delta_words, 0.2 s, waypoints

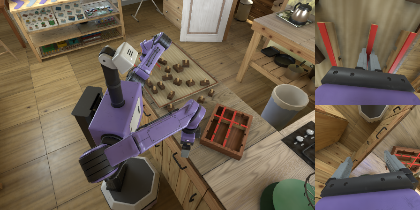R 116 730 421, 0 100 0, 16 0 99, 94. L -92 1031 1319, 0 100 0, -87 0 -48, 11. Base. Camera 1067, 0 75 66, 100 0 0

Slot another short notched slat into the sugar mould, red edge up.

R left 1 L right 0 tipaway 0 close 11 B500500500
